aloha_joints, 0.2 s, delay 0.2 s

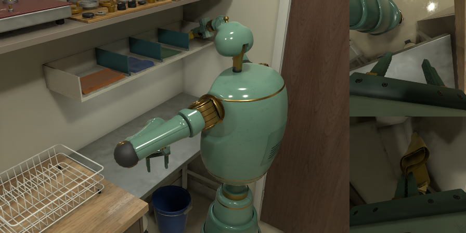R joints 63 49 -3 84 76 -88 -67, 616 -514 1366, 93 0 -36, -36 0 -93, 3. L joints 62 68 -88 141 92 -99 70, 268 252 968, 0 0 -100, 57 82 0, 70. Torso joints 422. Base. Camera -580 1205 1919, 54 -69 -48, -79 -61 -1
[1.091, 1.179, -1.536, 2.452, 1.609, -1.730, 1.230, 0.64, 1.097, 0.864, -0.054, 1.464, 1.324, -1.531, -1.170, 0.03, 0.422, 0.000, 0.000, 0.000]

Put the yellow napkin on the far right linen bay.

[1.091, 1.179, -1.536, 2.452, 1.608, -1.730, 1.230, 0.64, 0.987, 0.913, 0.006, 1.563, 1.365, -1.519, -1.143, 0.00, 0.422, 0.000, 0.000, 0.000]
